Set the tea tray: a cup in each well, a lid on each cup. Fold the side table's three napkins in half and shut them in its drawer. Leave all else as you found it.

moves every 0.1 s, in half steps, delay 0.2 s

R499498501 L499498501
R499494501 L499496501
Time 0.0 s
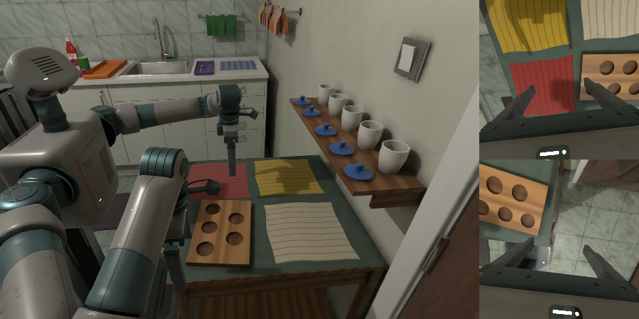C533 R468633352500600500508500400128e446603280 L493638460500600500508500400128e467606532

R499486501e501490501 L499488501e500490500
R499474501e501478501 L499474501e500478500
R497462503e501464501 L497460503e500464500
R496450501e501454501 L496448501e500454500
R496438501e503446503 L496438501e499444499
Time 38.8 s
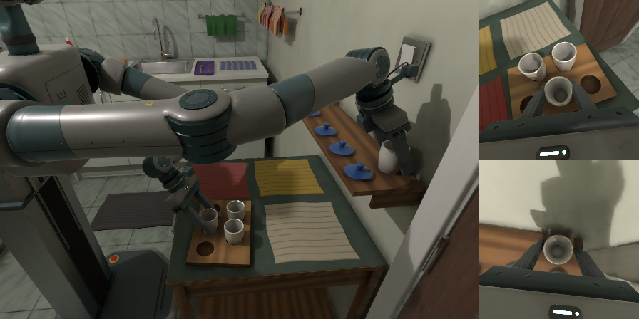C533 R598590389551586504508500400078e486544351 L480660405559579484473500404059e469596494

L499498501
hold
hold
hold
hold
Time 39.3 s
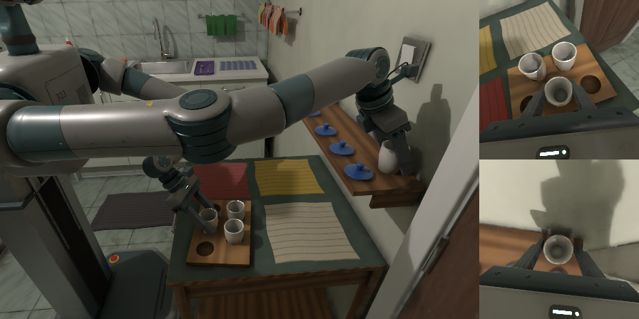C533 R598590389551586504508500400078e486544351 L480660405559579484473500404059e469596494

hold
R496496501500500500496 L499498501500500500514
L497498500500500500511
R496498501500500500496
R496498501
R496498501500500500496
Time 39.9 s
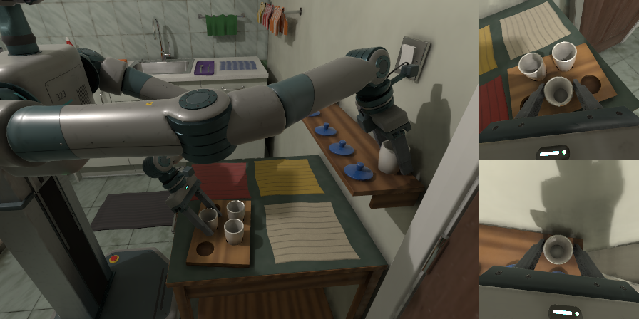C533 R598590389551586504508500400070e486544351 L480660405559579484473500404070e469596494

hold
R496498501500500500496
hold
R496498501499500499496
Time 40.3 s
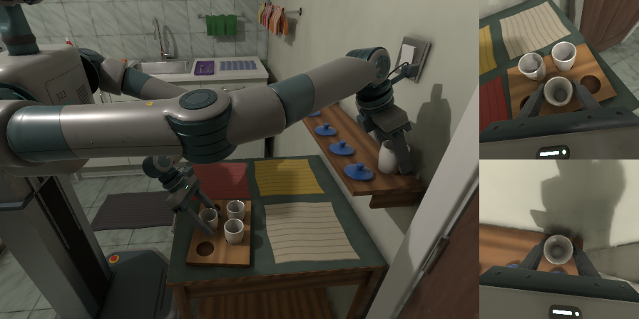C533 R598590389551586504508500400062e486544352 L480660405559579484473500404070e469596494

hold
R496498501500500500496
hold
hold
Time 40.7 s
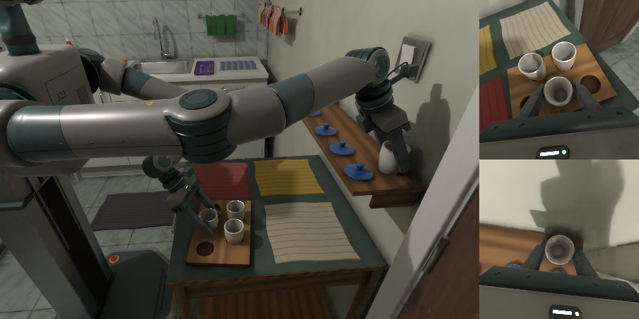C533 R598590389552586503508499400060e486544351 L480660405559579484473500404070e469596494

hold
R494486500 L496486501
R493474501 L493472504
R490454501 L487452504
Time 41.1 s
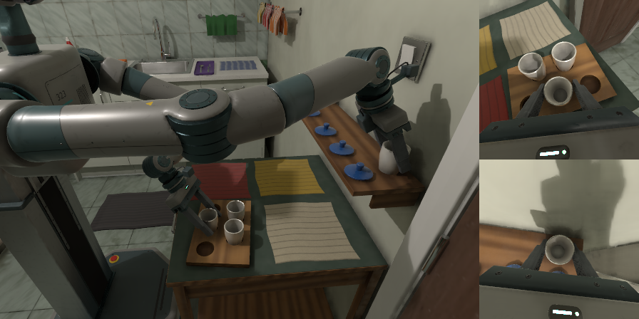C533 R598590389551586504508500400060e486544352 L480659405559579484473500404070e469596494

R484440501 L483438505
R473432498 L480428505e516462496
R455434493500502500500 L481422507
R430452487500504500500 L486418514
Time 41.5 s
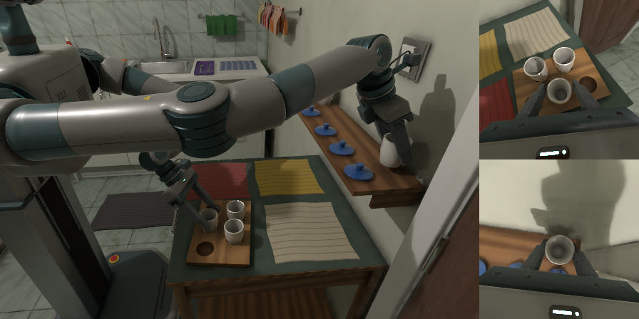C533 R597582389551586504508500400060e486540350 L478651405559579483473500404070e471592494

R406472482500506500500 L494418525500498500503
R390490478500506500500 L517420547500494500500e512446544
R385496478501506501500 L538424566501492501503e508438570
R383500479 L556426582501488501500e504434591
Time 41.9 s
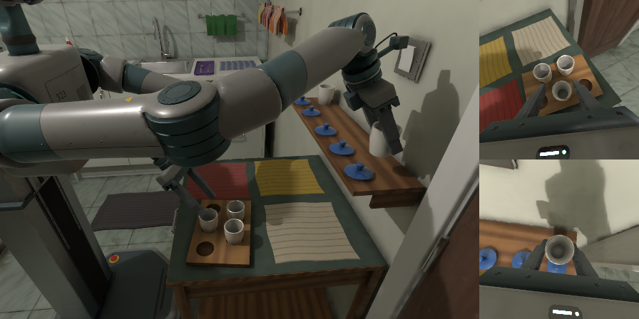C533 R584576386553585502505499400060e482538335 L477637409559579484474499403073e473584496

R382502480500506503500 L562428588500488503500e495434596
R380506482500506503500 L564430591500488503500
R380510482500508503500 L564432591501488501503
R386524479500508503500 L564432591501488501500
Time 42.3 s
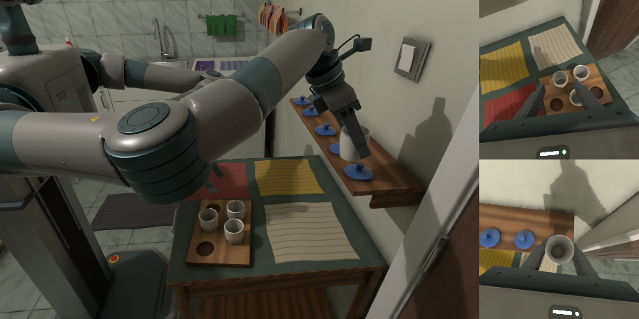C533 R565576383553585500501500400060e476538319 L487625422559580488480499402074e473573511

R392540479500508503500 L563432589500488503500
R403558479500508503500 L564430588500488503500
R411572482500508503500 L563430586500488503504e470444581
R417580485500508503500 L562432588501488501500
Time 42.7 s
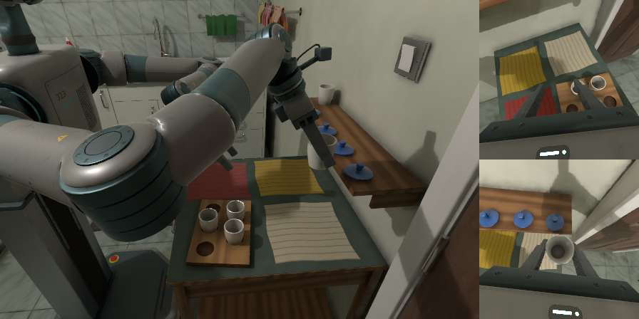C533 R547581379553585498497500400060e471541308 L498614437558581492487499401077e469564526

R418584487501508501500 L559432588501488501500
R417584485501510501500 L557434586501488501500
R417582485500510500500 L559434585500488503504
R420582485499510501500 L560434583500488503500
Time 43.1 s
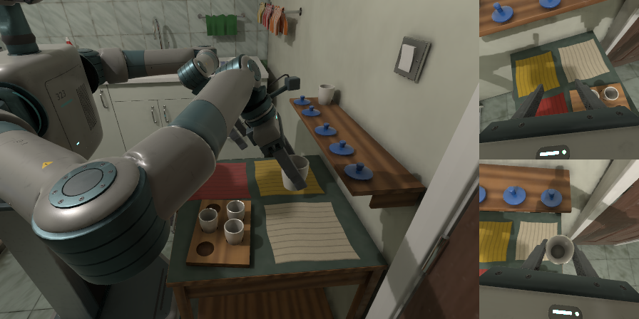C533 R533595376552585496492500400060e467548301 L509603452557582496494500400081e464556538

R423582485499508501500 L560434583500488503500
R423582485500508503500 L565436582500488500500
R421580484500508500500 L570438582500488500500e477466531
R418580484500510500500 L579442580500490500500
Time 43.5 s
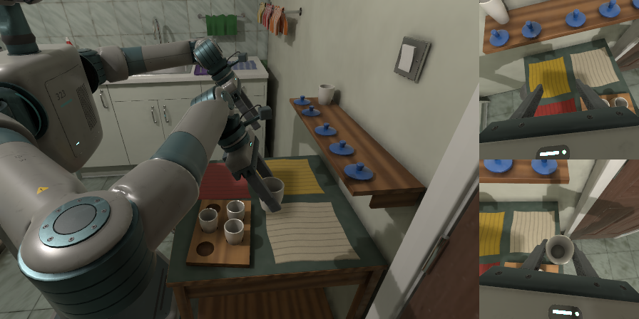C533 R521610374551585493487500401060e463555297 L519592465556583500500500400085e459550546

R417582485500508500500 L586446578501492501503
R418582492501508501500 L593454574500494500500
R419578500501508501500 L597460573500496500500
R418572512 L600466567500496500500
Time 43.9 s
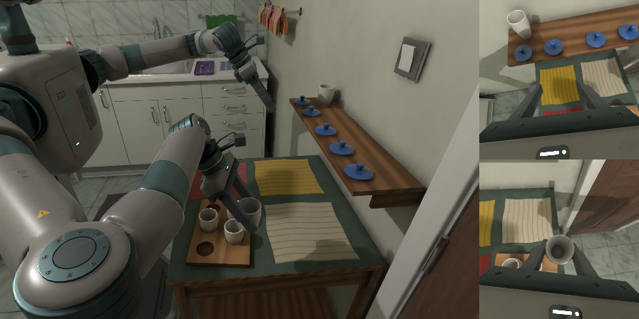C533 R507624371551585491482500402060e460564294 L534584478555584503505500400088e456545549

R413564522499504501500 L602470563e513486479
R412558535 L605474558
R413554545 L608476555
R418556548500502500500 L611478552
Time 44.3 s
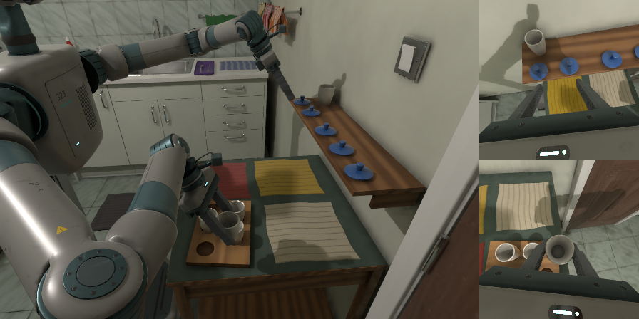C533 R493635374551586489479500402060e461574297 L551579489554584503507500400088e458543547

R427560545e528550561 L611480552
R444564534e523534550 L604482548
R464564523e513526534 L590484542
R479558512 L569488531
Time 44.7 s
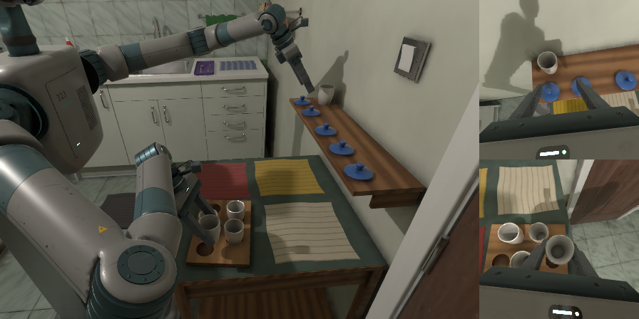C533 R481645382551585489478500402060e466583307 L570576498553584503507499400088e463541538

R489544505 L549490522
R494526503 L527492511
hold
hold
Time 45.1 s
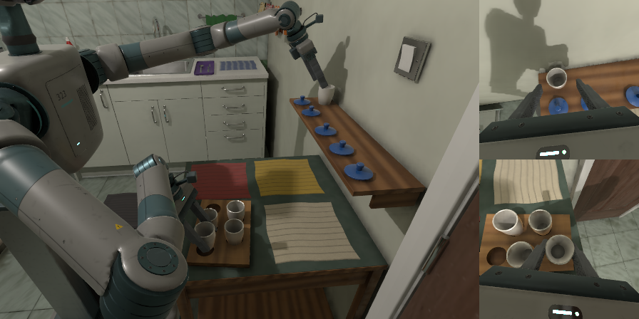C533 R479654383550586489478500402060e466587310 L580574503554584503507499400088e467539531

L500498500
hold
hold
hold
hold
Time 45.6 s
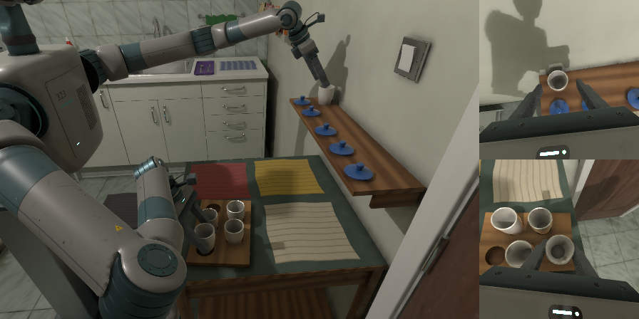C533 R479655383550586489478500402060e466587310 L581574503554584504507500400088e467539531

hold
hold
R500498500 L496498498
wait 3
R494502500 L503508500500500500503
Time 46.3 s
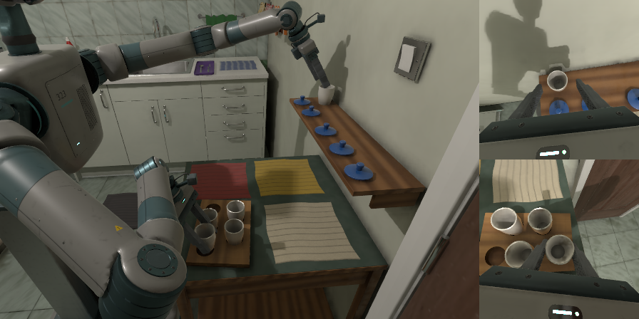C533 R479655383550586489478500402060e466587310 L581574503554584504507500400088e467540531

R492506500 L511520500500500500496
R490510501 L521538502501500499496
R491512503 L530548502501498499496
R494516503 L532556505
R496518501 L531554504500498500496
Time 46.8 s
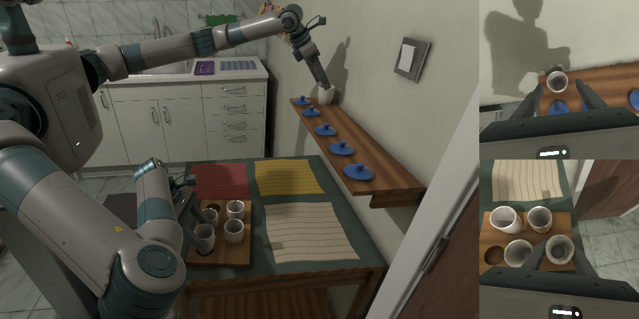C533 R478656383550586489478500402060e465589310 L583578503555584504507500400087e469542528

R494518500 L525548503500500500496
R494514500 L520538503
L511522503
R497502500
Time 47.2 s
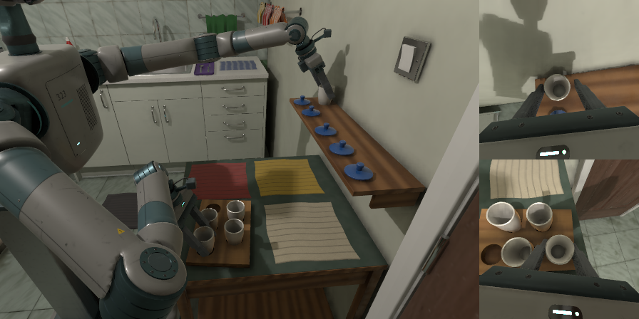C533 R478659384550586489478500402060e465591310 L589587503554584504508500400078e471546523

hold
L497498500
hold
hold
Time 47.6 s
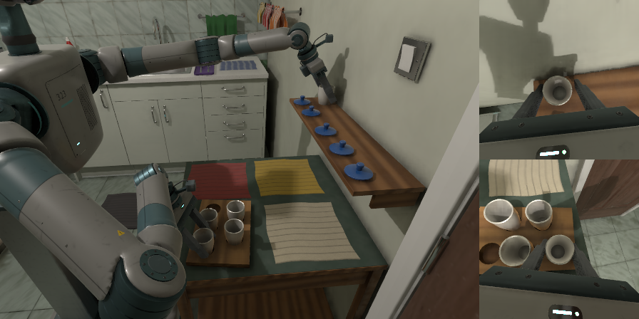C533 R478660384550586489478500402060e464591310 L590590504554584504508500400078e472547522

hold
R499500501
hold
R499502501
R497502500
R497504500
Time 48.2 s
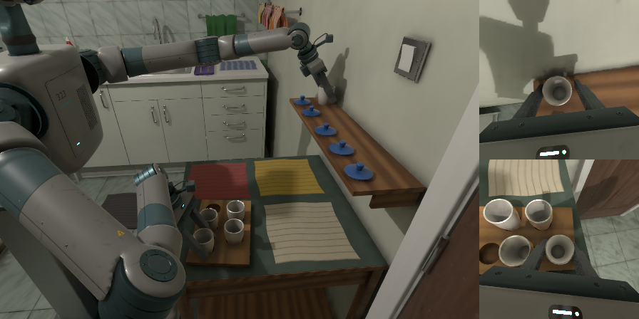C533 R478660384550586489478500402060e464591310 L590590504554584504508500400078e472547522

hold
R499504501
R497498500
hold
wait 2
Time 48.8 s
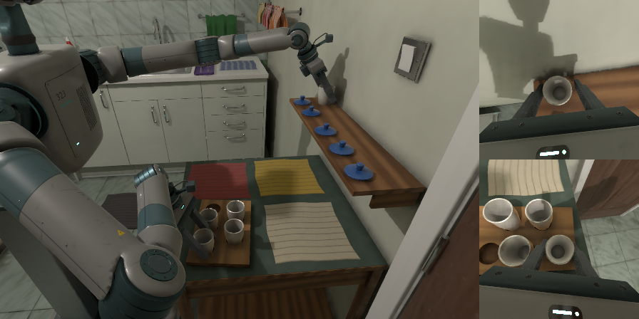C533 R478661384550586489478500402060e464591310 L590590504554584504508500400078e472547522

hold
hold
R500498500500500500514 L497498500500500500496
R500498500500500500510
L496498498500500500496
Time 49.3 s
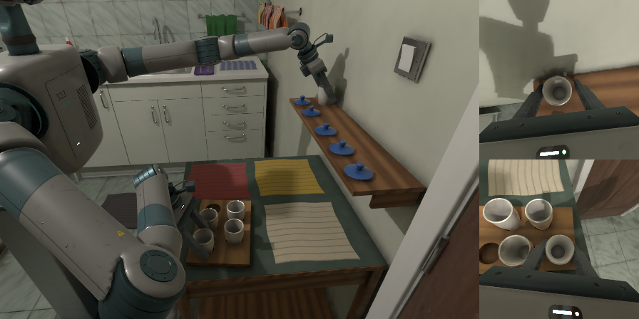C533 R478661384550586489478500402065e464591310 L590590504554584504508500400076e472547522

L496498498500500500496
L496496501500500500496
L496498501500500500496
L496498501500500500496
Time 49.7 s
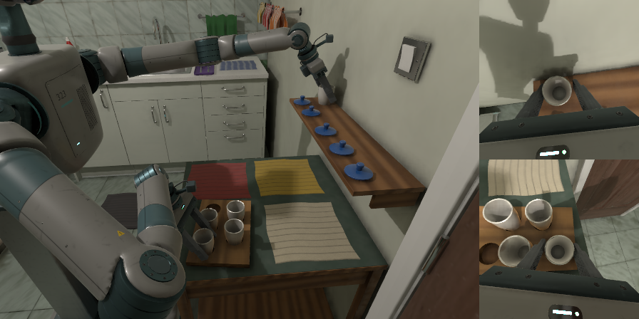C533 R478661384550586489478500402070e464591310 L590590504554584504508500400068e472547522

L496498498500500500496
L497498500500500500496
L496498498500500500496
L497498500500500500496
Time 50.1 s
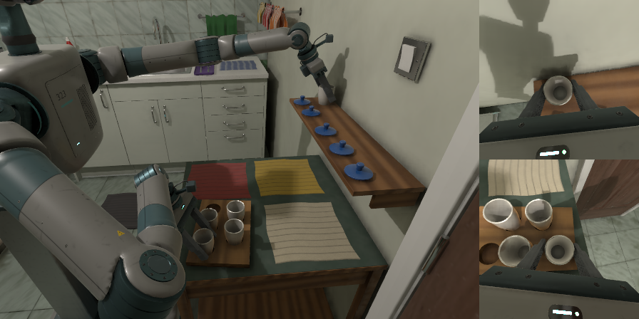C533 R478661384550586489478500402070e464591310 L590590504554584504508500400060e472547522

hold
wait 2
R497488500500500503500 L494484500
R496476501501500504500 L493468498
R494460500503500509500 L490446498
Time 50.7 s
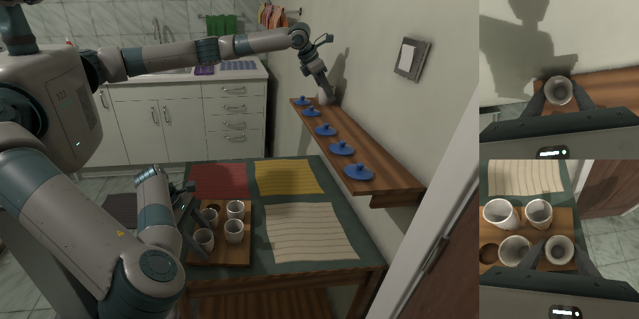C533 R478661384550586489478500402070e464591310 L590590504554584504508500400060e472547521

R493450498503500511500 L485432495
R493442501503500514500 L465432484
R497436503502500517503 L441444470500502500500
R504432504502498517500 L419464456e473492559
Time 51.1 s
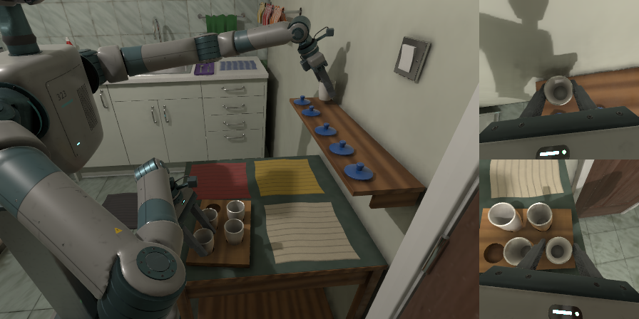C533 R477653384545589490478500402070e466585308 L588580503554584504508500400060e471542522

R514428503503496514496 L405480444500504500500e469500563
R535426502503494511500 L397492435e470504556
R555426500501490507500 L391498430499504501500e476506548
R568424499501488504500 L387500428499504501500
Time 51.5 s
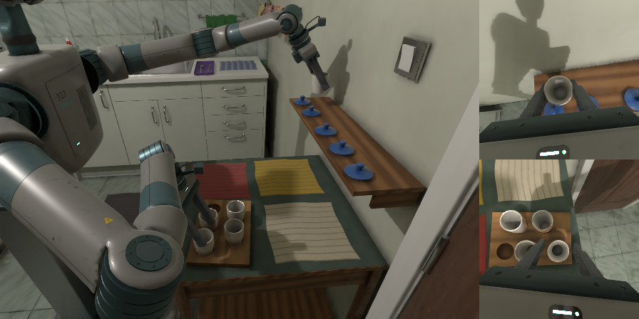C533 R479643384538592492480500402073e467575306 L576576496555583504507501400060e466542533

R571424499500486503500 L386504427499504501500
R571424499500486503496 L386508429500504503500
R571424502500486503500 L390514431500506503500
R574424502501486501496 L394526435e493510513
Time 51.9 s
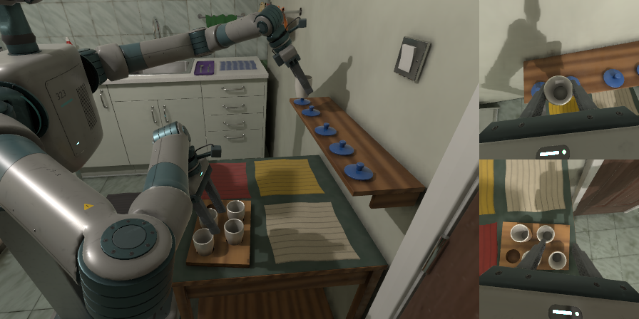C533 R490631384535593495486499401065e467564303 L558576484556583503505501400060e462543540

R572428503501486501500 L398544440499506501500
R571430502500486500496 L405562444499506501500
R571432502500486500500 L411578447499506501500
R572430500499486501496 L415586451500506503500
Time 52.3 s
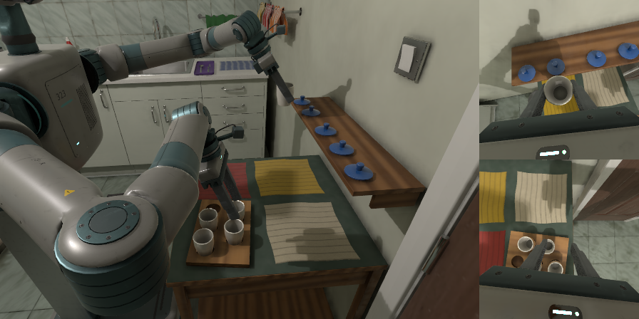C533 R502619384534594498495500400057e467556302 L541581473556583502502501400060e461545543

R574428499500486503500 L418588454500506503500
R575428500500486503497 L419588453499506501500
R575430503501486501500 L420588454499506501500e503548494
R575432509500486500500 L422588453499506501500
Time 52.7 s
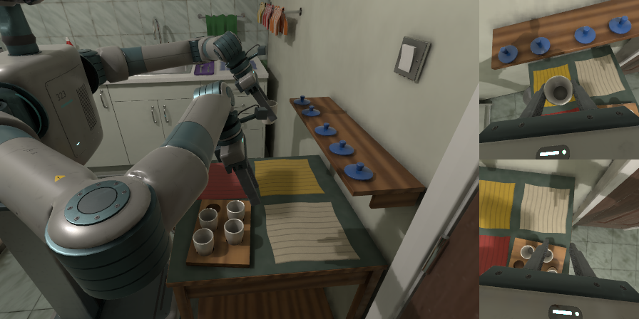C533 R515607384532595500503499400050e468550303 L528595465555583500498501400060e461554543

R577434515500488500496 L425588450500506500500
R579440522500490500500 L425590450500506500500
R579444527500490500500 L423588452500506500500
R580448534500492500500 L425586453499506501500
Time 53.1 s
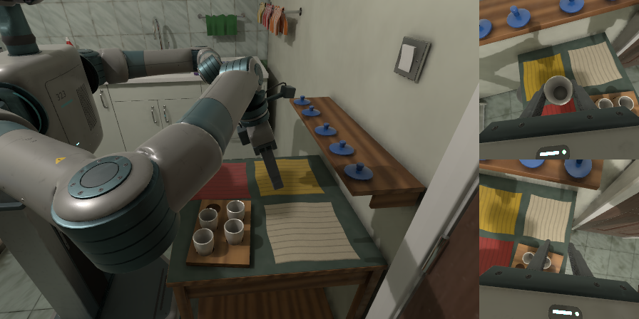C533 R528596385531595503511500401046e471545309 L515610457555583498495500400060e462563541

R578452541 L423584452499506501500
R580462549499496499500 L422580444e512564455
R579470554e536478587 L421578440500504500500e515564444
R581476558500498497500 L421572432e517564431
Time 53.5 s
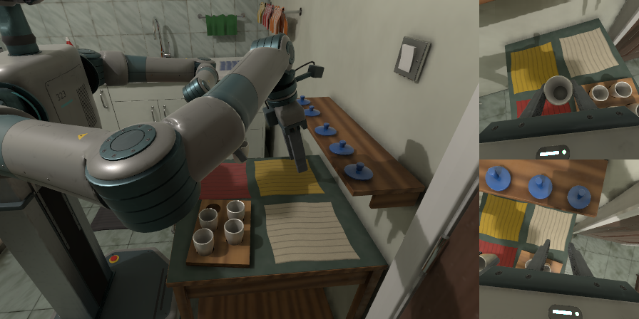C533 R541588391530595505515500401046e477541320 L503625449555584496492500400060e463574535

R579478560 L421568426e517568420
R576480560 L421566423e515570411
R575482558 L425566425e509570411
R567484552 L441568441e499564432
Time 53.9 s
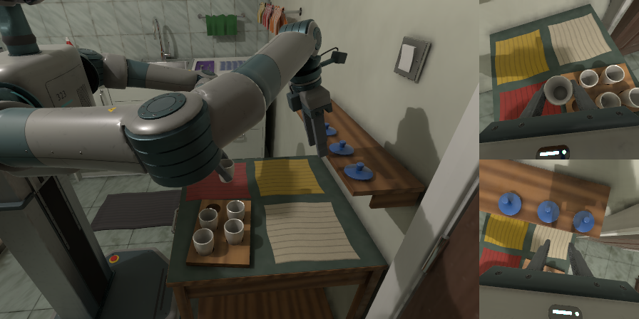C533 R555584401529595505516500401046e482537335 L490638437555583495491500400060e466585522

R557486545 L460572461e490558457
R543488536 L478564480
R529492528 L488550490
R517494517 L494528494
